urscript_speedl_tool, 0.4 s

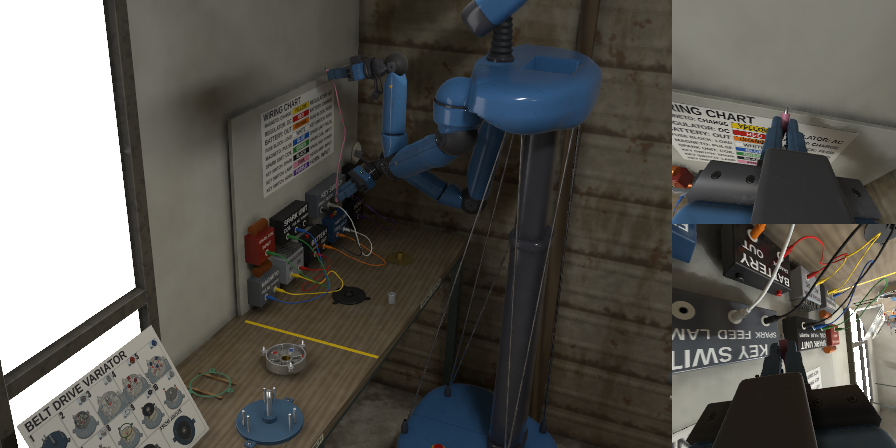R 18 1000 2462, -80 49 -35, 45 10 -89, 11. L -7 576 2457, -88 24 42, 43 0 90, 10. Base. Camera 1256, 0 41 91, 100 -1 0

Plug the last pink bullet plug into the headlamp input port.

speedl(in_tool([0.024, -0.036, -0.080, 0.05, 0.19, -0.59]), a=5) # right
rq_move(254) # right
speedl(in_tool([-0.114, 0.013, 0.017, 0.00, -0.12, 0.01]), a=5) # left
rq_move(255) # left
set_base([0.000, 0.000, 0.000])
